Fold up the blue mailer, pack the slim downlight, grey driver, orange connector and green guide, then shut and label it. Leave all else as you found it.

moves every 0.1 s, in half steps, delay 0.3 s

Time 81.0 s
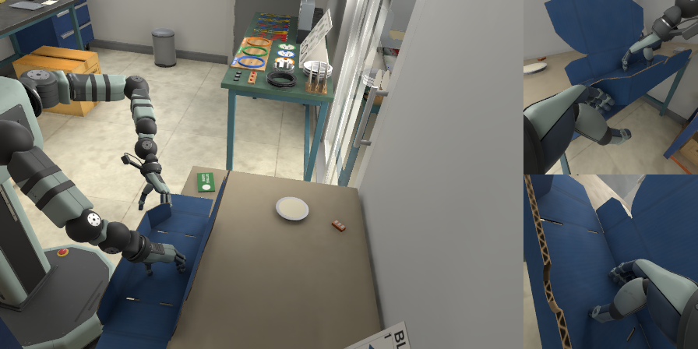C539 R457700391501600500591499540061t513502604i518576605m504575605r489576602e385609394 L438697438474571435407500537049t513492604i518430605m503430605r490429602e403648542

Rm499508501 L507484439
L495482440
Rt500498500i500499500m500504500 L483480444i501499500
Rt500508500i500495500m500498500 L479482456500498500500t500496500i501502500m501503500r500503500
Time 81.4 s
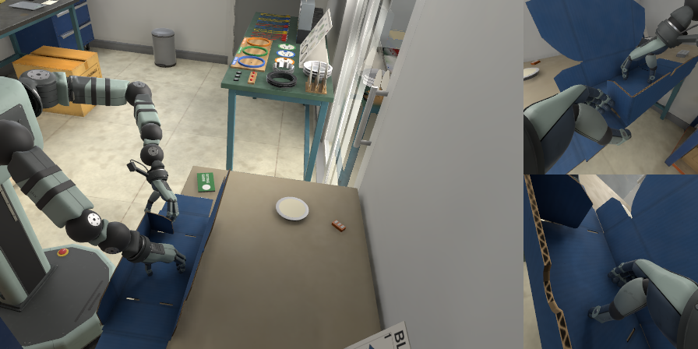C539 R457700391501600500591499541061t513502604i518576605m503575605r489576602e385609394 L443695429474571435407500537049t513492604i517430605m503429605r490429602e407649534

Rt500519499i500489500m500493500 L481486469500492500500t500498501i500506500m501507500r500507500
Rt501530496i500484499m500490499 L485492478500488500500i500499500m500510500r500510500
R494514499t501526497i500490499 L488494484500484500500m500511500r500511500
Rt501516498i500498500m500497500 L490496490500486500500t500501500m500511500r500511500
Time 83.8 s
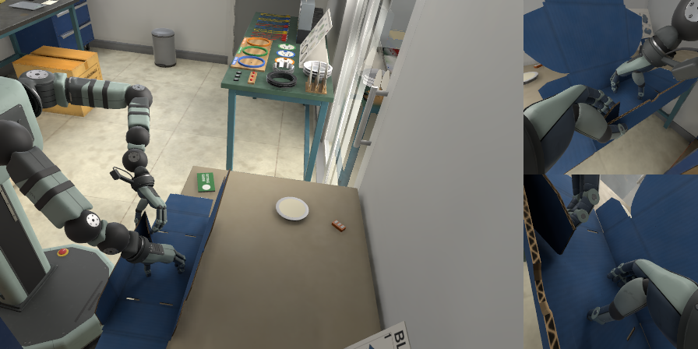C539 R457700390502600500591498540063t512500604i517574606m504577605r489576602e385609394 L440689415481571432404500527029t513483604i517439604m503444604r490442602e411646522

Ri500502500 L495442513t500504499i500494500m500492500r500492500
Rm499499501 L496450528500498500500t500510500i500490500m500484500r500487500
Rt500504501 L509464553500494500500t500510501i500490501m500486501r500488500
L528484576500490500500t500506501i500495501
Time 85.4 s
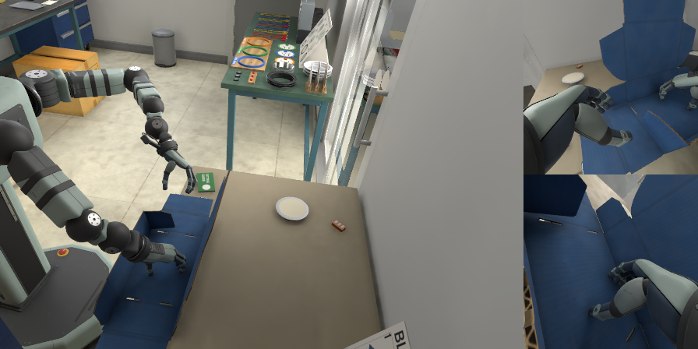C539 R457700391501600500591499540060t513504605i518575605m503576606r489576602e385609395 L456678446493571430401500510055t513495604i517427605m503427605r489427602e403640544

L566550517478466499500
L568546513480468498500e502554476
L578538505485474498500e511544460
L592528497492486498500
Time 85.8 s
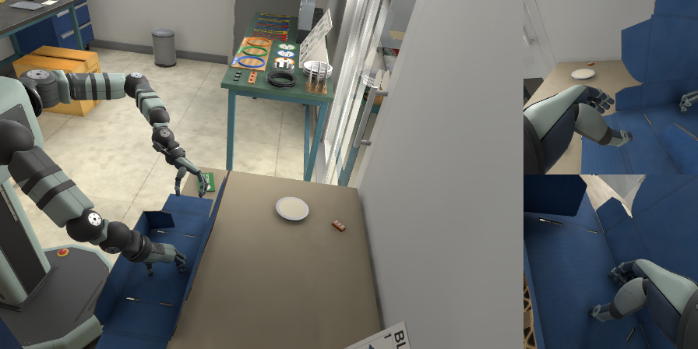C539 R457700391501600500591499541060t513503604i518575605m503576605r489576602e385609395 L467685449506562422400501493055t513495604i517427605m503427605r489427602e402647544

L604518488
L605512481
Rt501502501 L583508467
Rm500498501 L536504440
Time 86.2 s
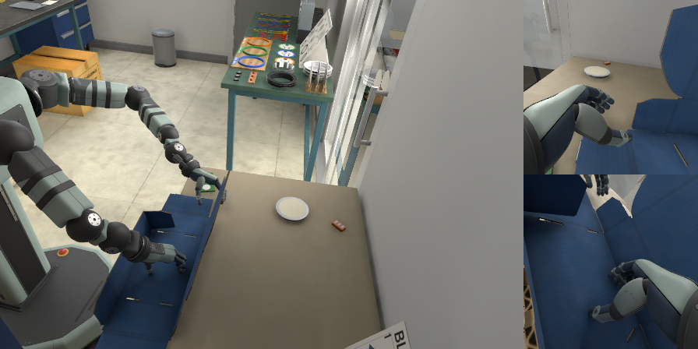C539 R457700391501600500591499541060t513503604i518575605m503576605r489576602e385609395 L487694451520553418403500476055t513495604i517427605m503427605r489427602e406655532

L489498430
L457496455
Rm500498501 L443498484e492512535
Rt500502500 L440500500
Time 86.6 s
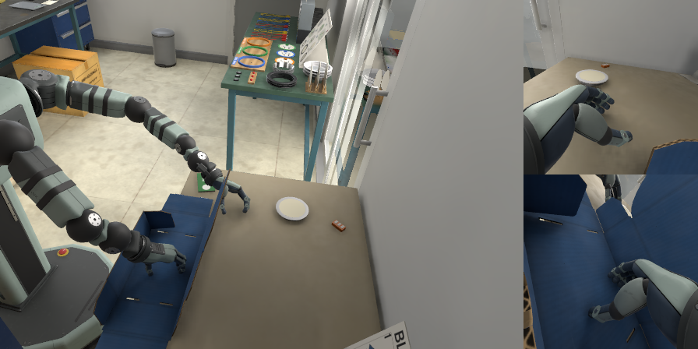C539 R457700391501600500591499541060t513503604i518575605m503576605r489576602e385609395 L500696444520553418403500476055t513495604i517427605m503427605r489427602e410655517

L440500496
L443500484500504500500
L448500470500508500500
L454500460500510500500
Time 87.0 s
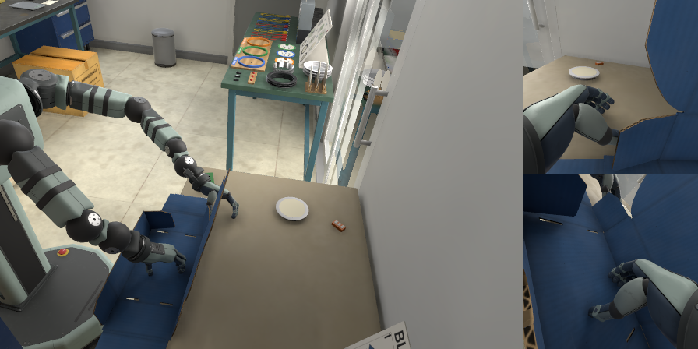C539 R457700391501600500591499541060t513503605i518575605m503576605r489576602e385609395 L490696438521553418403500475055t513494604i517427605m503427605r489427602e408656522

L460498452500512500500
L468494443500514500500
L480490438500514500500t500503500
L493488439500512500500e508502454
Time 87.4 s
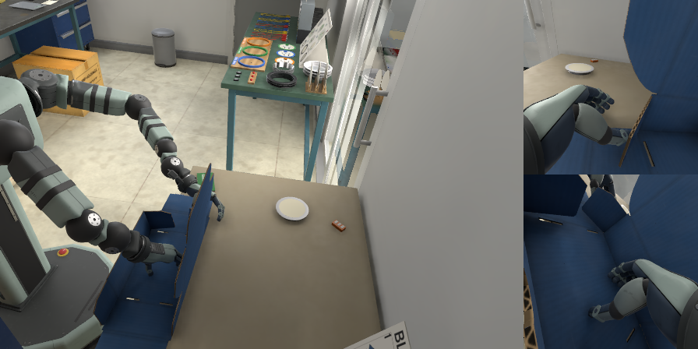C539 R457700391501600500591499541060t513503604i518575605m503576605r489576602e385609395 L479696432517553417402500480053t513493604i517427605m503427605r489427602e408657525

L503488446500510500500t501497500i500504500m500503500r500503500
L509488457500508500500t501492500i500507500m500506500r500506500
L512488470500504500500t501488500i500510500m500509500r500509500
L509492480t501488500m500511500r500511500
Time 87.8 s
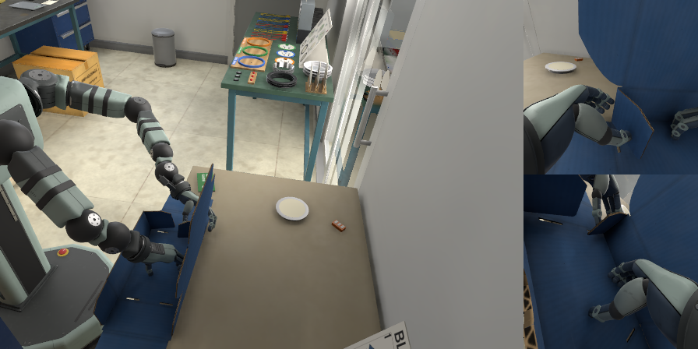C539 R457700391501600500591499541060t513503604i518575605m503576605r489576602e385609395 L475694420509553416401500490055t512495604i517427605m503427605r489427602e409656516

L504494484t500502500i500498500m500511500r500511500
Lm500511500r500511500
Lt501498500i500502500m500506500r500505500
Lt502477495i500514498m501502498r500499500
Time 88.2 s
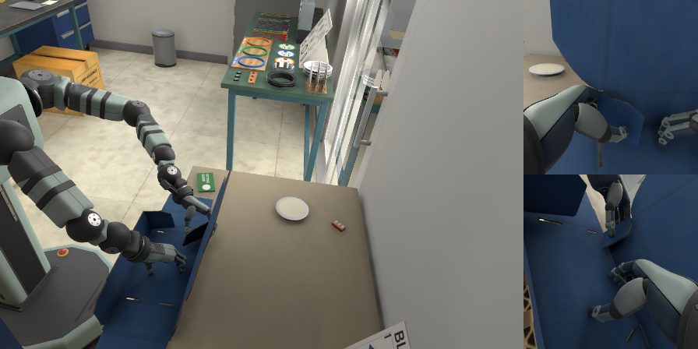C539 R457700391501600500591499540060t513503604i518575605m503576605r489576602e385609395 L477692415506553415400500492035t512485605i517436605m503438605r489438602e410655511

Lt504461486i500523495m501506496
Lt505460481i500523493m501510494r500501499
Lt503477489m500513494r500506498
Lt501487495i500520493m500517494
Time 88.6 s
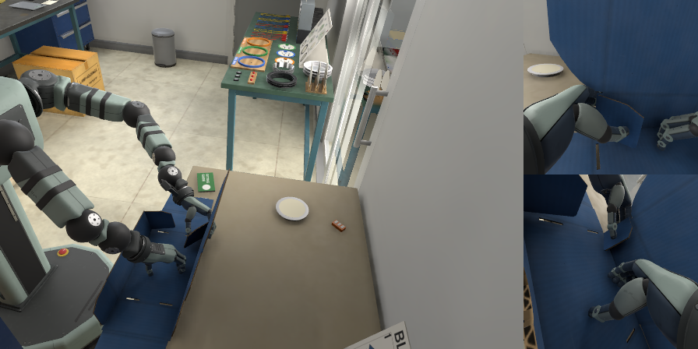C539 R457700391501600500591499540060t513503604i518575605m503576605r489576602e385609395 L477692414507553415400500492022t513477603i517441604m503444605r489443602e410655511

Lt501487494i500521492r501505499
Rm501498500 Lt501484493i499523491m501519492r501503500
Rt500502501 Lt501489495i498513495m501511495r500501500
L490496494502506501500t500497498i498501499m499501499r499499500
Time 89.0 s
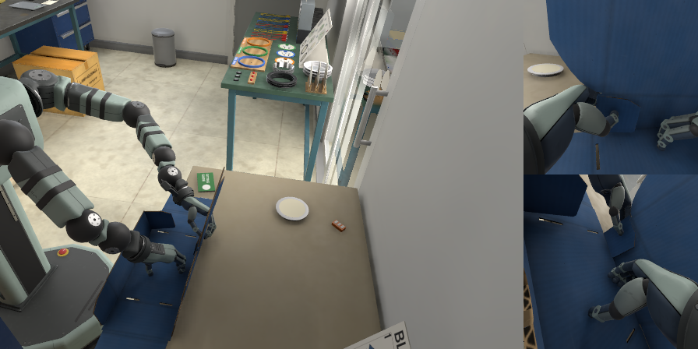C539 R457700391501600500591499540060t513503604i518575605m503576605r489576602e385609395 L478692414507553415400500492000t514459597i517446603m503447604r489446601e410655511

L489498496502508501500t500498498i499497499m497498499r499498500
L489498496500508500500t500499499i500498500m499498499
L489498496501506498500t500500499i500499500r500499499
Rm501500501 L486498497501506498500t500501500m499500499r500499499
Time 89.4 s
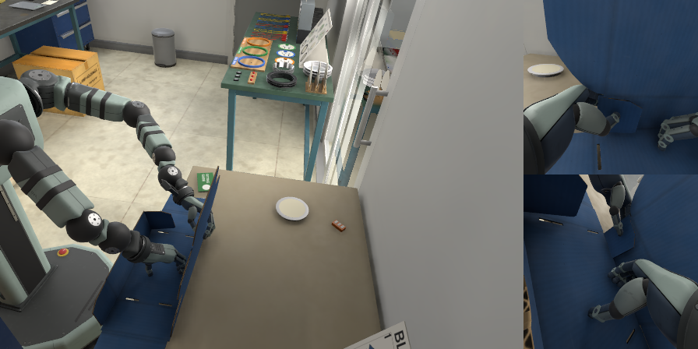C539 R457700390501600500592499540060t513503605i518575605m504575605r489576602e385609395 L477692415505553415400500494002t514461599i518446604m503447605r489446602e410655512

L488498498502506501500t500506501i500497500m499497499r500497500
Rt500503500 L491498495502506501500t499518505i499491501m500493500r501492500
Rm500501501 Lt499529506i499486501m501489500r501489500
Lt499531504i499485500m501489500r501489500
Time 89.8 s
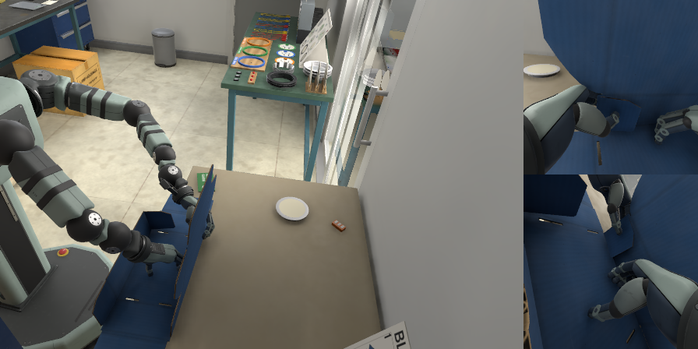C539 R457700390500600500592500540060t513502605i518575605m504574605r489576602e385609395 L475692415502552415400500497007t514462598i518442604m502442605r489442601e410655513

Rt500503499 L498498499t499526500i499488499m501495500r500495500
Rm500501501 Lt499511500i500493499r500500501
Lt500499501i500497500
Lt500494501i501506501m500501501r500501500
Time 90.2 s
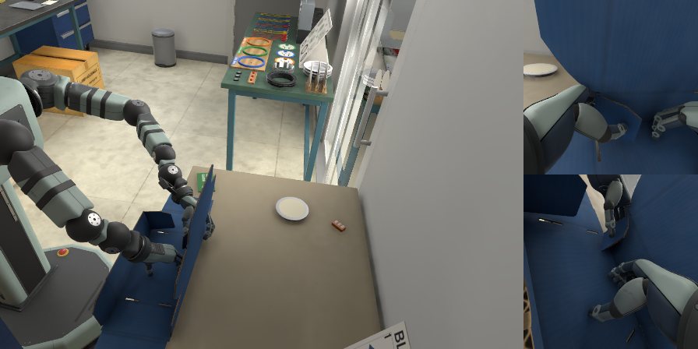C539 R457700390501600500592499540060t513503605i518575605m504575605r489576602e385609395 L475692414500553415400500499044t513487604i517429605m503432605r490431602e410655513

Rm500501501
L497498498501502498500t500496500
Rt500503501 L493498501501506498500t500496500i500504500
Rm500501501 L492498502503510499500t500495500i500504500
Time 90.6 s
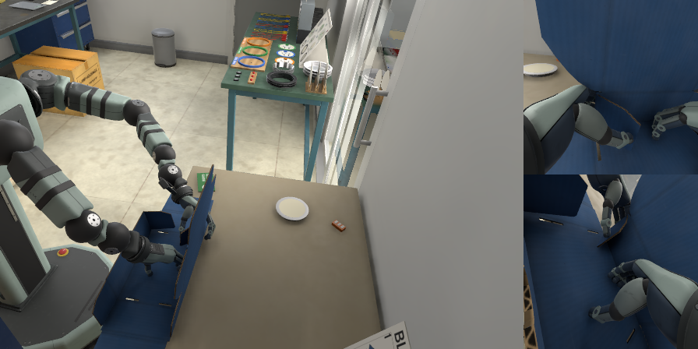C539 R457700390501600500591499540060t512503604i518575605m503575605r489576602e385609394 L474692414500553415400500499055t512496605i517426605m503431605r490431602e410655513

L494498506503512499500t501493500m500503499r500504500
Rm500502501 L500498516500518500500t501493500i500503500m500504499
L505500524500524500500t501493499i500504499m500505499r500506500
L509502528503528499500t500493499i500505499m500506499r500501500
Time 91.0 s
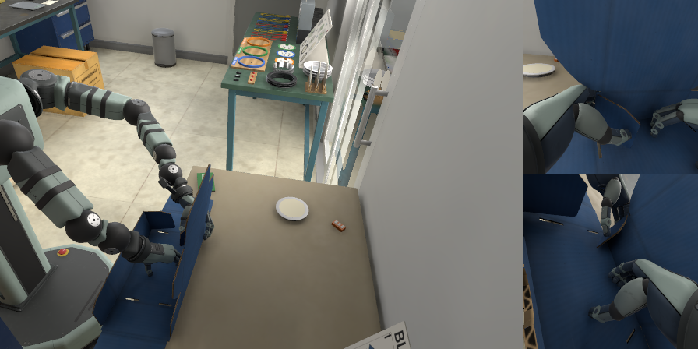C539 R457700390501600500592499540060t512503604i518575605m503575605r489576602e385609395 L473692415497553415400500503048t512492605i517430605m503431606r490431602e410655514

L508502526503524499500t500493499i500506499m500506499r500501500
L508500518500516500500t500493499i500506500m500506500r500501500
L507500511500510500500t500498500i500503500r500501500
L509500505t500501500
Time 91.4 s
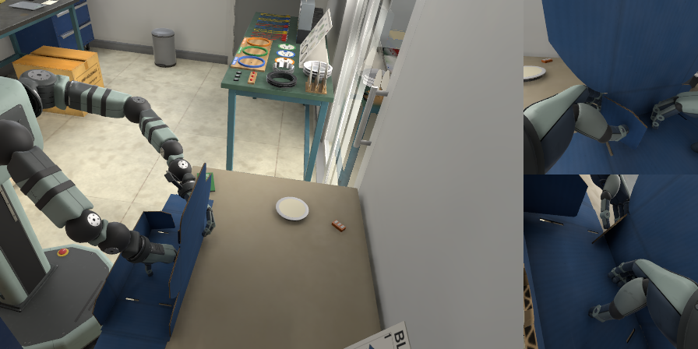C539 R457700390501600500591499540060t512503605i518575605m503575605r489576602e385609395 L474692419484553417402500519037t513484604i517434605m504435605r490436602e410653515

Rt501502500 L508500502t500501501i500502500m500504500
L507500499t500505501i500496501m500493500r500496500
Rm500502501 L506500501t500500501i500501500m500502500r499500500
L506500506t500502500i501500500m500497500r500502500
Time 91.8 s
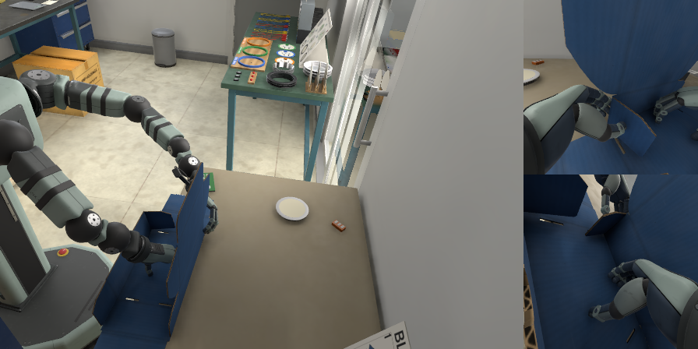C539 R457700390501600500591499540060t512503605i518575605m503575605r489576602e385609395 L476692422477553418404500528028t513480604i517438605m504440605r490436602e411652514

L507500516500498500500t500504500i500498500m500497500r499500500
L507500532500494500500t500507500i500494500m500492500r500496500
Rm500503501 L505496549500492500500t500506500
L500490564500490500500
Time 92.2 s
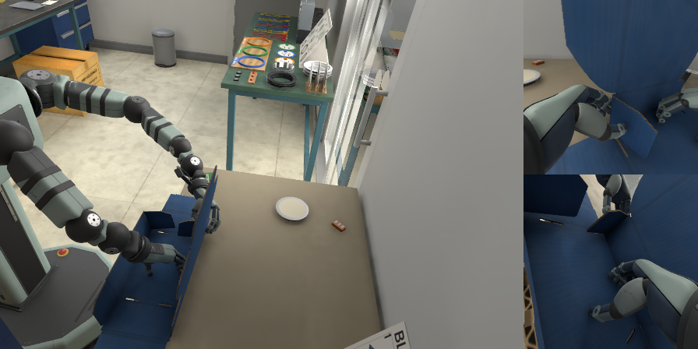C539 R457700390501600500591499540060t512503604i518575605m503575605r489576602e385609395 L477692422477553418404500528030t513482604i518438605m504440605r489436602e411651513

Rt501501501 L497484574500490500500m500499500e486498570
L490484575503492499500t500504500i500496500m500497500r500496500e480498571
L481488565508494493500t500507500i500493500m500493500r500493500
Rt501501500 L471490543519498483500t500510500i500490500m500490500r500490500
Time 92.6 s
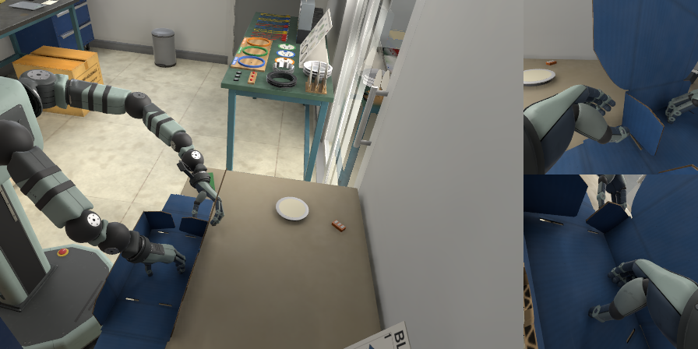C539 R457700390501600500591499540060t513503604i518575605m503575605r489576602e385609394 L478691433482553417402500521044t513489604i518432605m503432605r489432602e409651526

L463492529526502478500t500511500i500490500m500489500r500490500
L456492521530504476500t500512500i500491500m500489500r500490500
L454494520530504476500t500511499i500490499m500489500r500492500
L452496519531502474500t500508499i500492499m500492500r500493500
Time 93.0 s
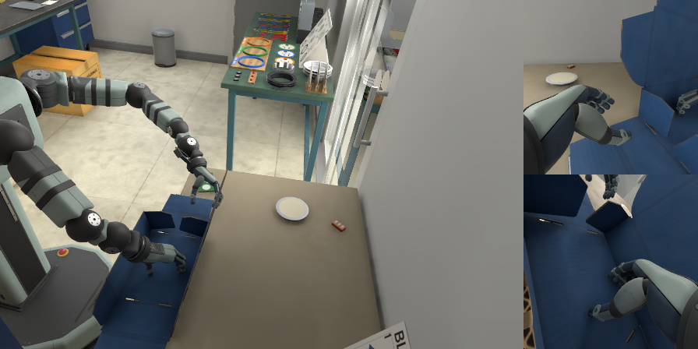C539 R457700390501600500591499540060t512503605i518575605m503575605r489576602e385609394 L474688446490561422402507518060t513497605i518424605m503424605r489423602e405647538

Rm500504500 L452496519531502474500r500494500
L452496519531504474500
L453496517530504476500
L453494517530504476500
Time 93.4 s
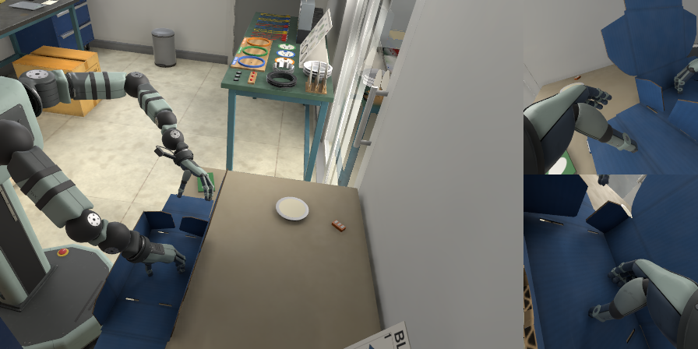C539 R457700390501600500591499540060t512503605i518575605m503575605r489576602e385609394 L465688451502578437405520523081t513509604i518411604m503412605r489413602e402642546

Rt501500500 L453496517528504475500e489492519
L453498517530504476500e490496513
Rm501503501 L453500517530502476500
L453502515530502476500
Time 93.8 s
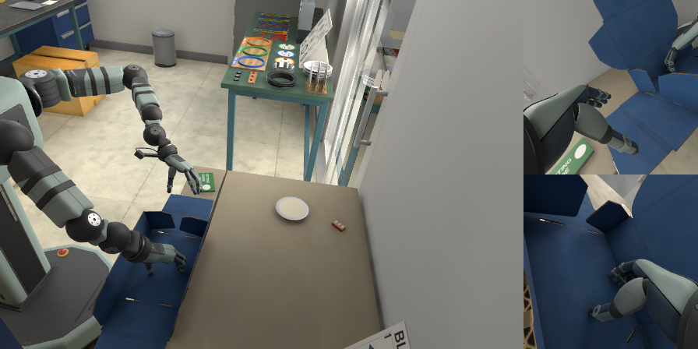C539 R457700390501600500591500540060t512504605i518575605m503576605r489576602e385609394 L456687456516588455410532531081t513510603i518411604m503411605r489410602e399638550

L454510513525502475500
L457516510513502477500
Rm500504501 L458524509503502479500e474556526
L462526506496502479500e468574528
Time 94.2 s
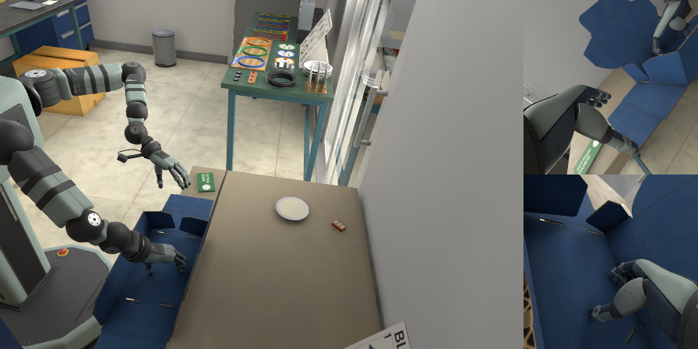C539 R457700390501600500592499540060t513503605i518575605m504576605r489576602e385609394 L447687460532591473418540540081t513510603i518411604m503411605r489410602e398638552

L468528507494500483500e469576519
L473526508493500484500e478576502
L475528504491500483500e481576494
L475530507491500483500e480576486
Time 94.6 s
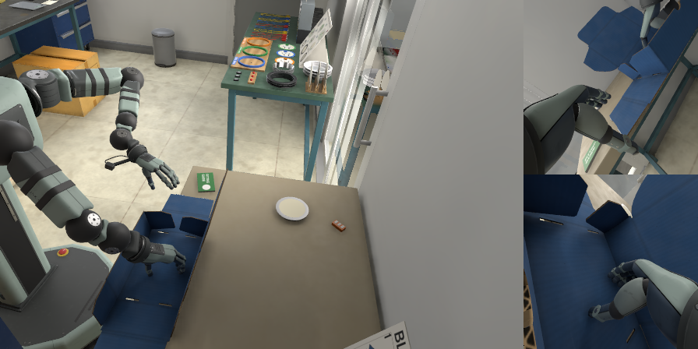C539 R457700390501600500592499540060t513503605i518575605m504576605r489576602e385609394 L439691462544586475425550542081t513510603i518411604m503411605r489410602e394647556

L469540506488500477500e473586478
L456554505483498470500e460602473
Rt501499499 L462546506487498474500e463578479
L480522503
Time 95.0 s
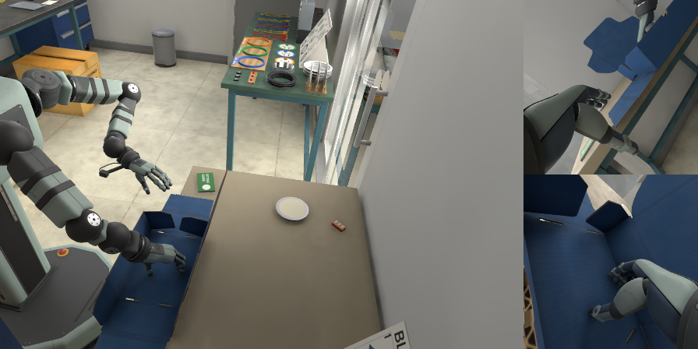C539 R457700390501600500592499540060t512503605i518575605m503576605r489576602e385609394 L434698464554579469431562538081t513510603i518411604m503411605r489410602e388666555

Rt501499500
L499500497
hold
L505532496494500490500
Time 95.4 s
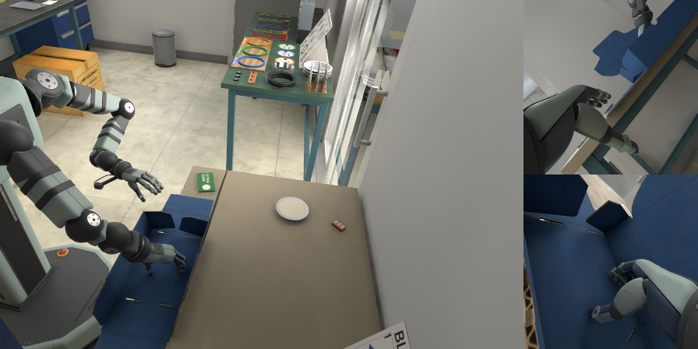C539 R457700390501600500591499540060t513503604i518575605m503576605r489576602e385609394 L428705464564568465440573533081t513510603i518411604m503411605r489410602e383676553

L509572492488500477500e476558466
L518580489487500474500e472564461
L533552491490500481500e488540465
L544520491493500489500
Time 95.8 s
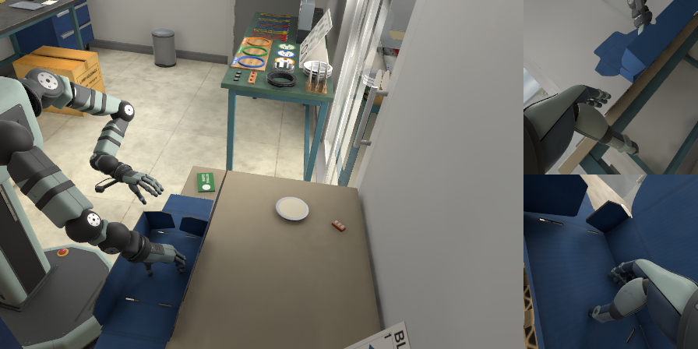C539 R457700390501600500592499540060t513503604i518575605m503576605r489576602e385609394 L429709464567564463444577531081t513510603i518411604m503411605r489410602e382677552

L548502493497500494500
L536476493499502497500
L517450494502504501500
Rt501500501m500505502 L504434493501504503500m500499500
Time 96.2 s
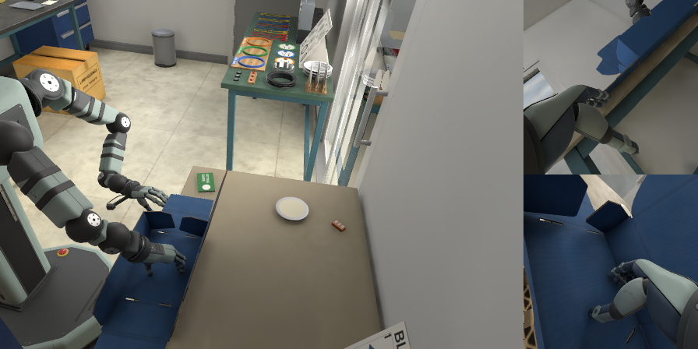C539 R457700390501600500592499540060t513503604i518575605m504575605r489576602e385609394 L436718462574552458454585525081t513510603i518411604m503411605r489410602e380687544

L500432491502506504500
L501426482504508505500
L506418473503514506500
Rm500505501 L508414461505520507500m500498499
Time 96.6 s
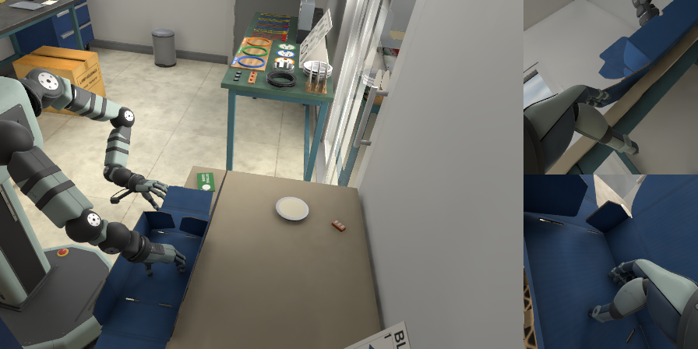C539 R457700390501600500592499540060t513503605i518575605m503575605r489576602e385609394 L440708460573553457454585527081t513510603i518411604m504411606r489410602e383681546

L511418453508524509500m500499499
Rm500505500 L511430449511528513500i500498499
Rt501499499 L514442448513532514500
L517454450513534514500i501497499
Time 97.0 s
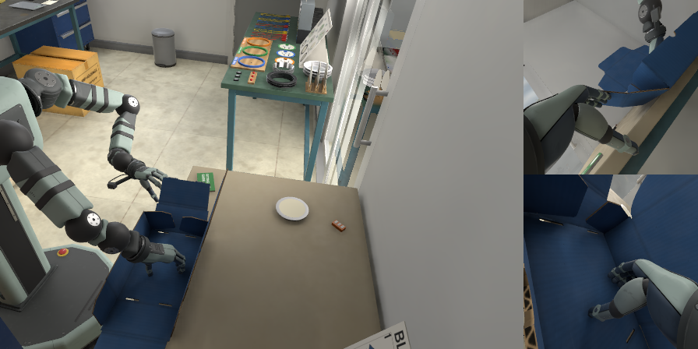C539 R457700390501600500591499540060t513503605i518575605m503575606r489576602e385609394 L441692454565558451454582535081t513510603i517413605m503410605r489410602e389670551

Rm500505500 L517462450515534513500i501496499
L517470450517534514500m500501501
L517478450518534513500e532458463
Rt501500500m500505501 L517486454519532511500e531466458
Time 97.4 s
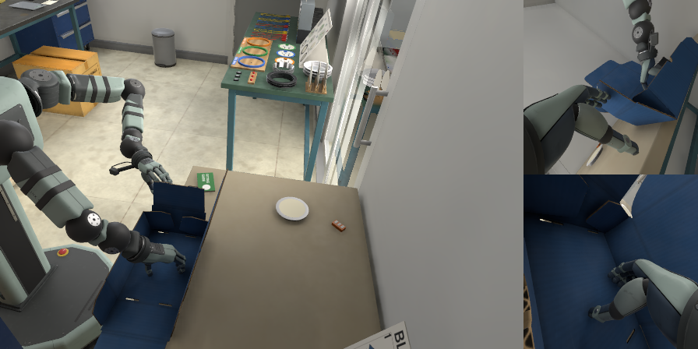C539 R457700390501600500591499540060t513503604i518575605m503575605r489576602e385609394 L444680444548568444457574552081t513510603i517411604m503410605r489410602e395654552

L516492461519532511500
L516494461520532509500
Rt501500501 L516496461521532507500t500496501i500501500r500501500
L517500459521532507500t500491501i500504501m500504499r500504500
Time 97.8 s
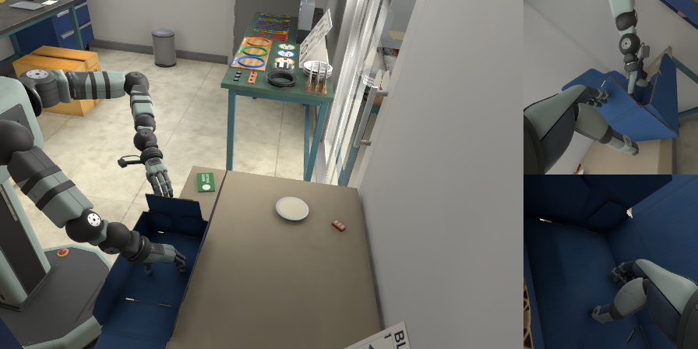C539 R457700390501600500591499540060t513503604i518575605m503576605r489576602e385609394 L447676434529578444466562570081t512511603i518410604m503411606r489410602e402644546

L517506459522530506500i500506501m500505499r500506500
Rm500505501 L517512462523528504500t500493501i500507501m500508500r500508500
L518516469523528504500t500494500i500506500m500509500r500509500
L519520479521524503500t500495500i500505500m500506500r500504500
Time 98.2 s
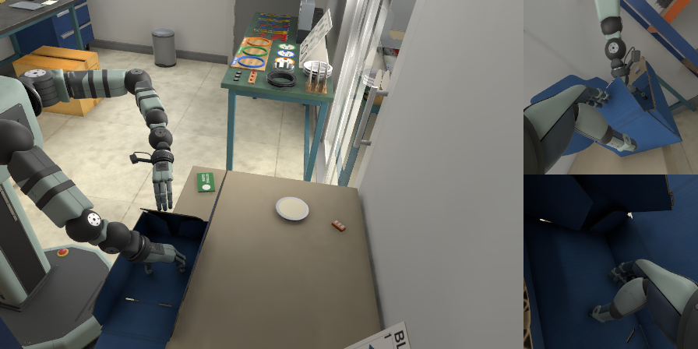C539 R457700390501600500591499540060t512503605i518575605m503576605r489576602e385609394 L449676426511587452481550585078t513504604i518413605m503413605r489413602e408637534

L518524489518520501500t500496500i500505500m500505500r500504500
L514520496511512501500i500502500m500501500r500504500
L507514499504504500500t500490500i500506500m500504500
L502508501t501481499i499511501m499507501
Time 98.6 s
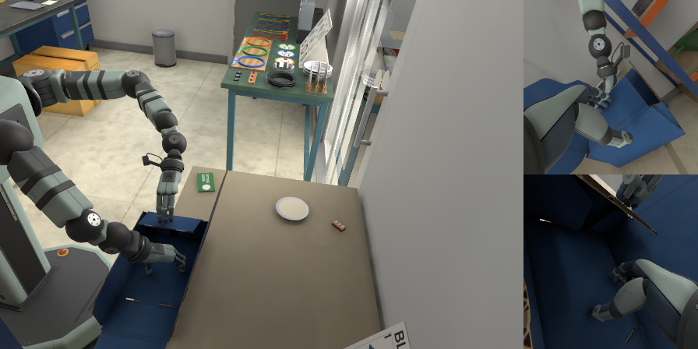C539 R457700390501600500591499540060t513504605i518575605m503576605r489576602e385609394 L453680421501594465499535594063t513497604i518421605m504422605r489421602e412630515

Rm499504501 Lt500502500i500502500m499503501
Lt500508500i500501500m499503501
Rt501499499 Lt499511500
hold
